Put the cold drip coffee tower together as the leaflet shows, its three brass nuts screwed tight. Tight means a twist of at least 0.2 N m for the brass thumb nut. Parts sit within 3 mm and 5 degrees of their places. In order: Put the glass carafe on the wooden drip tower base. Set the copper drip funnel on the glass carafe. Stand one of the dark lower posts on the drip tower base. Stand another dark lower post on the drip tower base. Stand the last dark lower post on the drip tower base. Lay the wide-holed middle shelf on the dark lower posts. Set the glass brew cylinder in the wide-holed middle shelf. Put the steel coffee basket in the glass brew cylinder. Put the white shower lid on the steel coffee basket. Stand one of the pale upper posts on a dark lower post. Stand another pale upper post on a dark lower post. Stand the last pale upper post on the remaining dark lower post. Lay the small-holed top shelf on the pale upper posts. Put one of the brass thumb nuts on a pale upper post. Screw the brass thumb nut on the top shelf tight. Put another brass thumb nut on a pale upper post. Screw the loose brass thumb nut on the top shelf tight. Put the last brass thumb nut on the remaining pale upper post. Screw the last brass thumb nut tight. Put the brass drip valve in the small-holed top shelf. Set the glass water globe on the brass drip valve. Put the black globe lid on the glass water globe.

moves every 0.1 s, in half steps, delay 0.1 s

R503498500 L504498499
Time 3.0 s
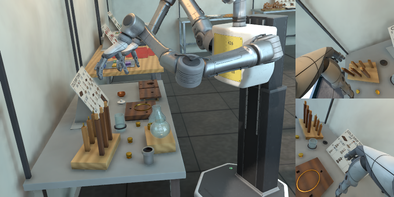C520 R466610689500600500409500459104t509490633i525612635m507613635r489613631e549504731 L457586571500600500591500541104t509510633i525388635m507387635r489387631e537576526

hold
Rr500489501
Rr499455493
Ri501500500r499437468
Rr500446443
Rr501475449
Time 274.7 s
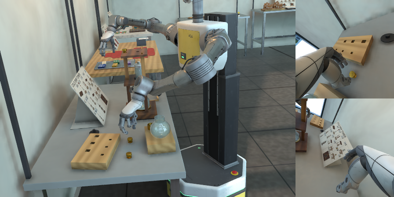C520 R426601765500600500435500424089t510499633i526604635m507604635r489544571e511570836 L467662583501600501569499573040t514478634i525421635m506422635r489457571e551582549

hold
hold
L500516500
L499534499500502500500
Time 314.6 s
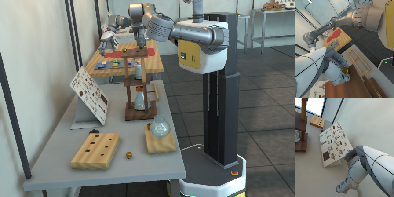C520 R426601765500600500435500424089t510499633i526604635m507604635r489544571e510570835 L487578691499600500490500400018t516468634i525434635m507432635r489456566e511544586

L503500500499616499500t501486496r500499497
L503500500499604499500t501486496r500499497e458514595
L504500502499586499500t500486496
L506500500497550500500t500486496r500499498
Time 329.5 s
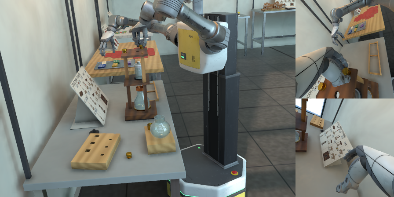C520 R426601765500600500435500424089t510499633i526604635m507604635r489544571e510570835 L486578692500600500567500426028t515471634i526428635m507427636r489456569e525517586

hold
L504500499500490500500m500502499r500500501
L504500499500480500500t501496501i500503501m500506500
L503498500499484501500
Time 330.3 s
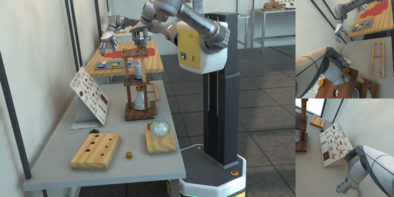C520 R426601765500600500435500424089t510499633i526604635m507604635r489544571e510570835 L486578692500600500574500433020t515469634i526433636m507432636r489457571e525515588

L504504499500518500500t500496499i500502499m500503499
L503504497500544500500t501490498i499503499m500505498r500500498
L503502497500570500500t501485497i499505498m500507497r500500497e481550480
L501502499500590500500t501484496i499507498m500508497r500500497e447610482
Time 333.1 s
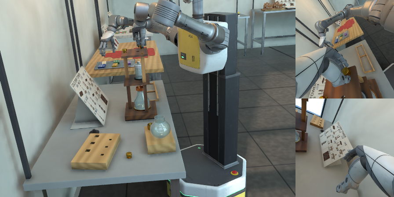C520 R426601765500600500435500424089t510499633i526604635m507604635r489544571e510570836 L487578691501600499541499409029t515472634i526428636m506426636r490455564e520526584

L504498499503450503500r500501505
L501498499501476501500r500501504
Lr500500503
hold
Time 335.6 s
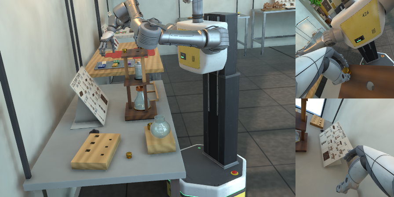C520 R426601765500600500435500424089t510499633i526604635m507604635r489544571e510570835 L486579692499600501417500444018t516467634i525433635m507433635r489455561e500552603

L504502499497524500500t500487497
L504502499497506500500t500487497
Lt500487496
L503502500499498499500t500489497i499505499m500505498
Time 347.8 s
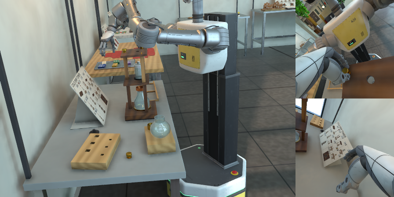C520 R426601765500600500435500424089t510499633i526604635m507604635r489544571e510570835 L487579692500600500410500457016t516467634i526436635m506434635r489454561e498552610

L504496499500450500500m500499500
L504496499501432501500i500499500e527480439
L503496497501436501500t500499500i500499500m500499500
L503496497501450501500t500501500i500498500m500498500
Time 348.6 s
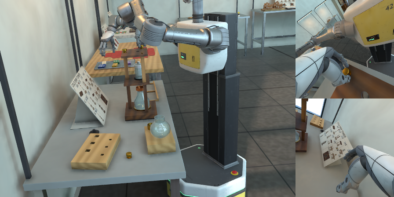C520 R426601765500600500435500424089t510499633i526604635m507604635r489544571e510570836 L487578692500600500448500415026t515472634i526430635m505428635r489455562e505547595

Lm501499500r500501506
Li500498500r500501506
L504498499499496501500t500497500i500503500m501502500r500500505
L504498499499486501500t501496500i500504500m500505500
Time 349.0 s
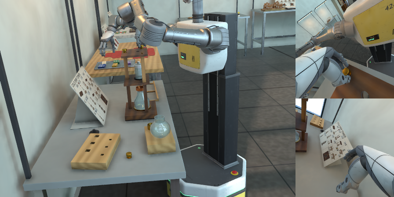C520 R426601765500600500435500424089t510499633i526604635m507604635r489544571e510570835 L487578692500600501448500415028t515472634i526428635m506427635r489457569e505547595

L504498499500482500500t501496500i500505500r500500502
L504500499501488499500t501496500i500505500m500505500
Lt500501500i500505500m500505500
Li500505500m501500500
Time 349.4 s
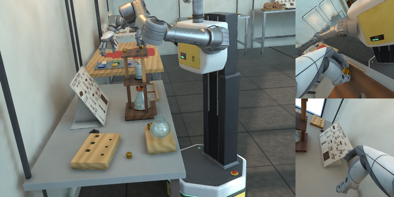C520 R426601765500600500435500424089t510499633i526604635m507604635r489544571e510570835 L487578692500600500457500410020t515469634i526433635m507432635r489457571e507546593

Lt500496499i499501499m500501499
Lt502483496i498504498m500505497r500500498
L503500497499502501500t502477493i498507497m499509496r500500497
L503502497499508501500t502480494i499509497r500500497
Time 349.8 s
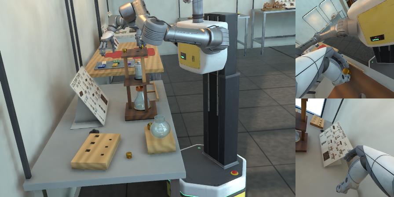C520 R426601765500600500435500424089t510499633i526604635m507604635r489544571e510570835 L487578692500600500456500410018t516468634i525434635m507433635r489457570e507546592

L503504500500520500500t502481494m499510496r500500497
L503504500500534500500t501481494i498510497r500500497
L503504500500548500500t502478492i498511496m500511495r500500497
L503504500500562500500t502475491i497512496m500512495r500499497e472516557
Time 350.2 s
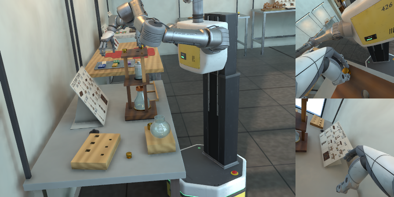C520 R426601765500600500435500424089t510499633i526604635m507604635r489544571e510570835 L487578691500600500441500420016t516466634i526435635m506433635r489457566e504548596

L503504500500568500500t502475491i498514495m500513495r500499497
L504502502499564501500t502476491r500499497
L504502502497550500500t501476491r500499497
L504502502499526499500t501476491
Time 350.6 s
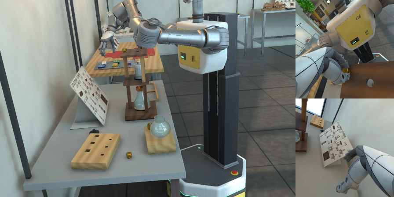C520 R426601765500600500435500424089t510499633i526604635m507604635r489544571e510570835 L487578691499600501412500453014t516465633i526436635m504433635r489455562e499551607

Lt501476492r500499499
Lt501476491r500498499
Lt501476491
Lt501476491
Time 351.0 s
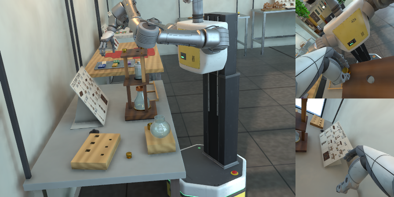C520 R426601765500600500435500424089t510499633i526604635m507604635r489544571e510570835 L487578691500600501409500458014t516465633i527436635m504434635r489454560e498552610

Lt500481493i497510496m501511495
L504500499499490501500t500492498i499504499m501504499
L504496499499474501500t500501500i500499500m500499500
L504496499500456500500e515488461
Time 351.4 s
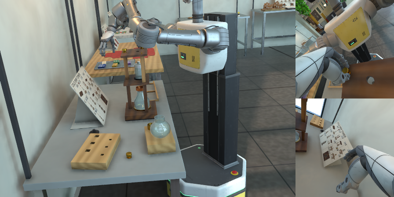C520 R426601765500600500435500424089t510499633i526604635m507604635r489544571e510570835 L487578691500600500412500453016t516466633i527435635m505433635r489453560e498552609

L504498499500442500500i500499500m500499500
L504498499501446501500t500500499i500499500
L504498499503458500500t500501500i500497500m500498500
L503498500503476500500t500503500i500496500m499496500
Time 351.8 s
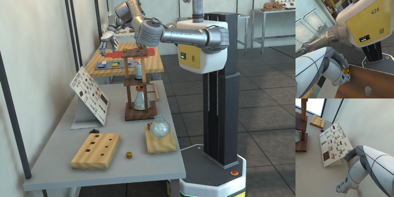C520 R426601765500600500435500424089t510499633i526604635m507604635r489544571e511570836 L487578691500600499435499424020t515469633i527433635m504431635r489453560e502549600

hold
Lm500499500
Li500498500m501500500r500502504
L504498499500498500500t500500501i499501500m503500500r500504511
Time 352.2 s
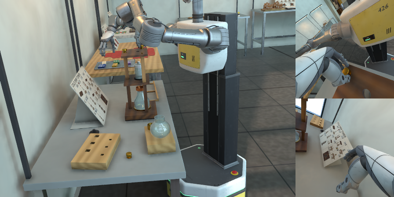C520 R426601765500600500435500424089t510499633i526604635m507604635r489544571e511570836 L487578692500600500441500420026t515471633i527429635m504428635r489453560e504549597

L504498499500490500500t500497501i499505500m503503500
L504498499500482500500i499505500m502504500r500501507
L504498499500484500500t501495500i499505500m500504500
Lt501494500i500505500m500505500
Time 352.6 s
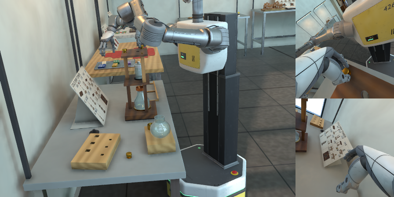C520 R426601765500600500435500424089t510499633i526604635m507604635r489544571e510570835 L487578691500600500448500415021t515469635i526433635m507431635r489457571e505548595

Lt500499500i500503500m499500500
Lt501487496i499505498m500505498r500500499
Lt503473490i497511495m499511494r500500497
Lt504463483i497517493m499517492
L504502499501506501500t504465484i497517493r500500497e497496508
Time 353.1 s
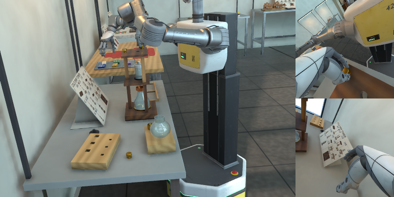C520 R426601765500600500435500424089t510499633i526604635m507604635r489544571e510570835 L487578691500600500449500414016t516466634i525435635m506433635r489456570e505548594

L503504500500516500500t504465485i497518493r500500497e491504517
L503504500500538500500t503466485m500517492r500500497
L503504500500560500500t503467485r500500497
L503504500499572501500t503467485r500499497
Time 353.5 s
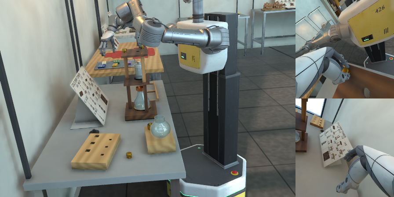C520 R426601765500600500435500424089t510499633i526604635m507604635r489544571e510570835 L487578691500600501433500426014t516465634i526436635m504433635r489456566e503549598

L503504503499574501500t503468486r500499497e473510573
L506504503499550499500t502468486r500499497
L506504500499522499500t502468486i496519492r500499497
Lt502468486
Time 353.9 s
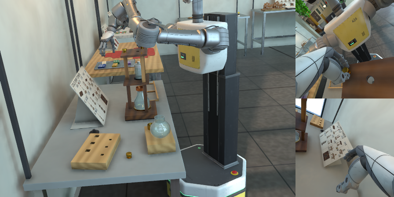C520 R426601765500600500435500424089t510499633i526604635m507604635r489544571e510570835 L487578692501600501409501458013t516464633i527435635m503434634r489455562e499551609

L506504500499504501500t502468486r500499499
Lt502468486i495520492r500499499
Lt502468486m502515493
Lt501468486
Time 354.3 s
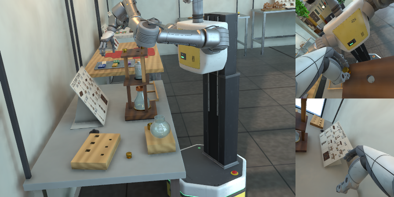C520 R426601765500600500435500424089t510499633i526604635m507604635r489544571e510570835 L487578691500600500409500459014t516464633i526434635m504434634r489454560e498551610

Lt501468486i496521491
L503502500t500478492i498514495m502511495
L503500500t500495499i500503499m500503499
L503498500t500501500i500499500m499500500
L506498500m499499500
Li499500500
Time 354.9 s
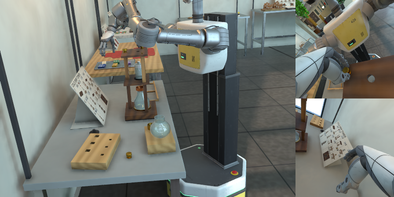C520 R426601765500600500435500424089t510499633i526604635m507604635r489544571e510570835 L487578692500600500409500459016t516466634i527432636m503434634r489454560e498551611

L504498499t500500499i499499500m500498500
L503492500t500502499i500496500m500496500
L503478500t499507499i500491499m501491500r500502504
L504466496500496500500t498511500i500490500m502489501r500501506
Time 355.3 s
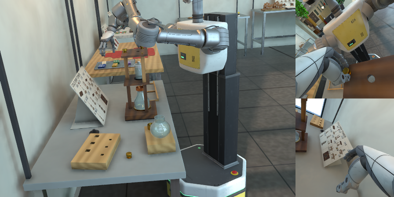C520 R426601765500600500435500424089t510499633i526604635m507604635r489544571e510570835 L487578692500600500408500460021t515469633i526431636m503431634r489454560e498551611

L505466485500486500500t499508501i500493500m503492501r500501506
L504472466500476500500m502497500r500501506
L503478445500468500500t500500501m502500500r500501505
L501482425500462500500m501500500r500501504e538492415
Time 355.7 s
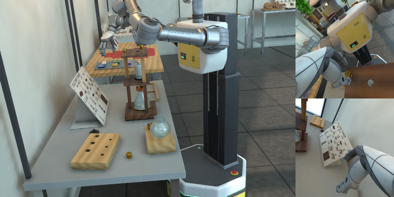C520 R426601765500600500435500424089t510499633i526604635m507604635r489544571e510570835 L487571688500600500413500451041t514478634i526421635m506421635r489456567e500547606

L498488408501456501500t500499500e551494400
L496492394500450500500e562502391
L490500385500444500500r500500501e574510389
L483508381500440500500e582510395
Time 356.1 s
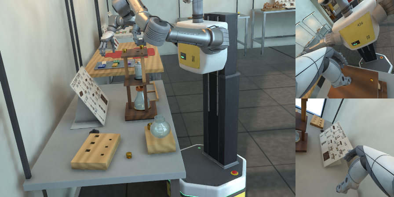C520 R426601765500600500435500424089t510499633i526604635m507604635r489544571e510570835 L486569669500600500433500425040t514477634i526421635m507421635r489457571e511546585

L479518382501436499500e588514403
L475528386500436500500e589516416
L472544392500438500500
L470556399500440500500
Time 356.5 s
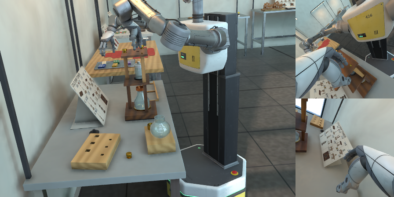C520 R426601765500600500435500424089t510499633i526604635m507604635r489544571e511570836 L481573644500600500475500403040t514477634i526421635m507421635r489456571e530549563

L471570406499444501500
L473580413499450501500
L475588422499456501500e556536466
L478594427499460501500e549534473
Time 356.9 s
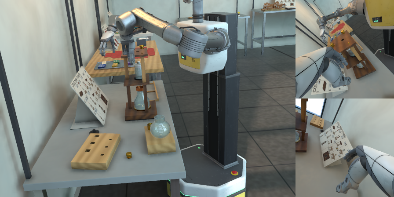C520 R426601765500600500435500424089t510499633i526604635m507604635r489544571e511570836 L474587623501600500517500401040t514477634i526421635m507421635r489456572e546556552

L482598432499464501500
L483602436499466501500
L483606442500470503500
L486608444500472503500
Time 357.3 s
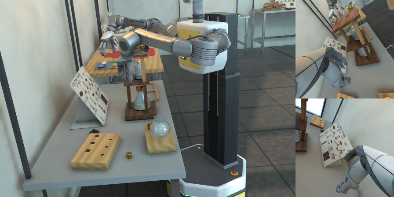C520 R426601765500600500435500424089t510499633i526604635m507604635r489544571e511570836 L469609608501600500544500410040t514477634i526421635m507421635r489456572e555565547

Re494496497 L489610450499472501500e521548494
L488610456499474501500e516546496
L491606464497476503500
L492598474498480504500
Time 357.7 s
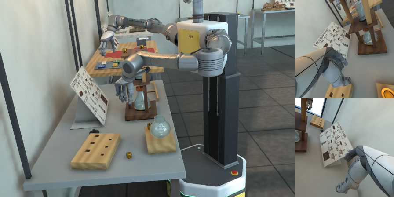C520 R426601765500600500435500424089t510499633i526604635m507604635r489544571e510570835 L466632597501600501562500422040t514477634i526421635m507421635r489456572e560575545

L496582484500484503500
L499562493499488501500
L500532497
L501510501
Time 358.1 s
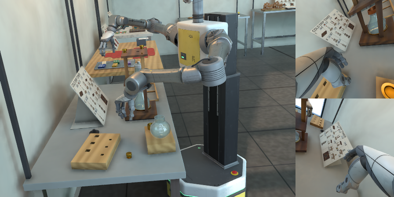C520 R426601765500600500435500424089t510499633i526604635m507604635r489544571e510571835 L464650592501600500572500430040t514477634i526421635m507421635r489456572e562585545

hold
hold
hold
hold
B502505500
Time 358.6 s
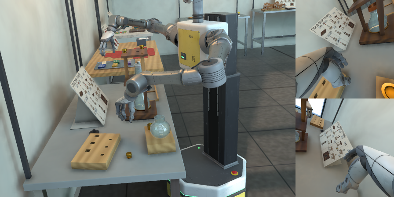C520 R426601765500600500435500424089t510499633i526604635m507604635r489544571e510571835 L464652593500600500572500431040t514477634i526421635m507421635r489456572e562585545

B507515501
B514528501
B519540501
B523549501
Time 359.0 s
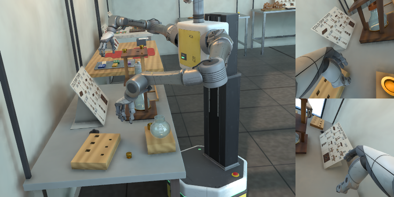C520 R426601759500600499435499424089t510499633i526604635m507604635r489544571e510570828 L465651586500600499572499431040t514477634i526421635m507421635r489456572e563586538

B525553501
B524552501
B522548502
B519540502
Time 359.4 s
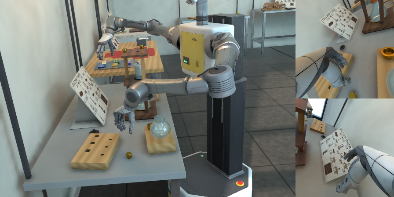C520 R427601732500600500436500423089t510499633i526604635m507604635r489544571e511570804 L466652560500600500572500431040t514477634i526421635m507421635r489456572e564585514

B514529501
B507515500
hold
hold
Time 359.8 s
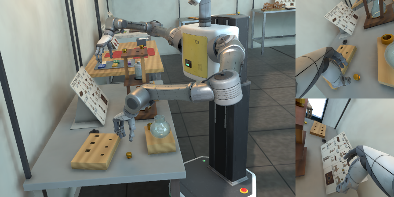C520 R427600717500600501436500423089t510499633i526604635m507604635r489544571e511571790 L467652545500600500572500431040t514477634i526421635m507421635r489456572e565585500

hold
hold
hold
hold
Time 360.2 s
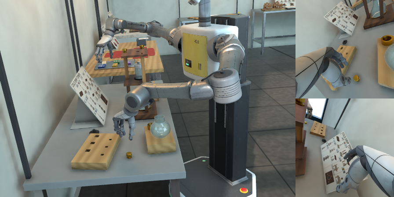C520 R427601719500600500436500423089t510499633i526604635m507604635r489544571e511571790 L466652547500600500572500431040t514477634i526421635m507421635r489456572e565585500

hold
L503502500
L503522500
L504542499
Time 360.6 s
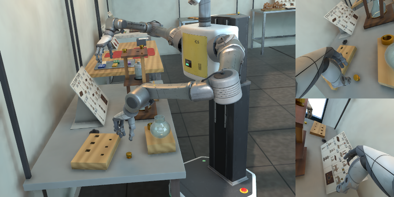C520 R427601719500600500436500423089t510499633i526604635m507604635r489544571e511571790 L467652547500600500572500431040t514477634i526421635m507421635r489456572e565586500

L504548499
L503542500
L503522500
L503506500
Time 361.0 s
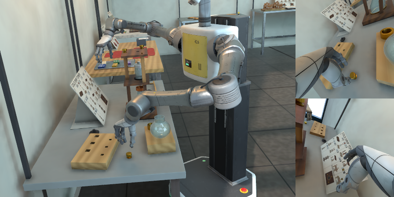C520 R427601719500600500436500423089t510499633i526604635m507604635r489544571e511570790 L467661547500600500572500431040t514477634i526421635m507421635r489456572e564591501

hold
hold
L501518499
L503536497
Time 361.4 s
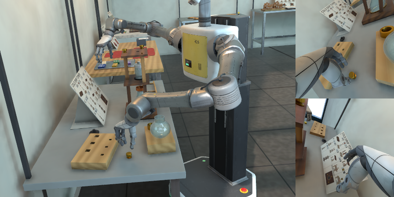C520 R427601719500600500436500423089t510499633i526604635m507604635r489544571e511571790 L467663547500600500572500431040t514477634i526421635m507421635r489456572e565592501

L503540497
L503534500
L503526500
L501518499
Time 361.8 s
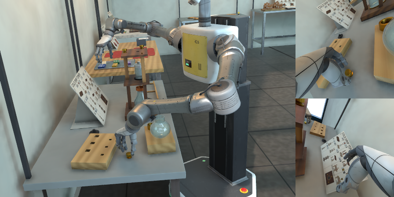C520 R427601719500600500436500423089t510499633i526604635m507604635r489544571e511571790 L467671547500600500572500431040t514477634i526421635m507421635r489456572e564596503

hold
L503502500
hold
hold
L501502499t500498500i500502500m500501500
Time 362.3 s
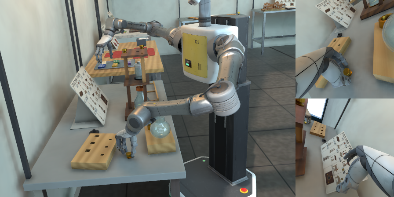C520 R427601719500600500436500423089t510499633i526604635m507604635r489544571e511571790 L467673546500600500572500431040t514477634i526421635m507421635r489456572e564598503

L503504497t501495500i500505500m500505500
Li500505500
L503500500t501496500i500505500m500505500
Lt501496500i500505500m500505500
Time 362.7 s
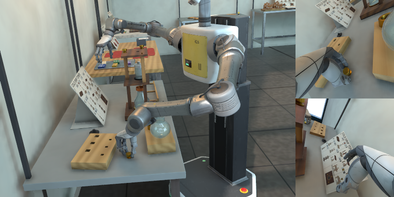C520 R427601719500600500436500423089t510499633i526604635m507604635r489544571e511571790 L467674546500600500572500431032t515473634i526425635m507425635r489456572e564598503

Li500505500m500505500
Lt501496500i500505500m500505500
Lt501496500i500505500m500505500
Li500505500m500505500
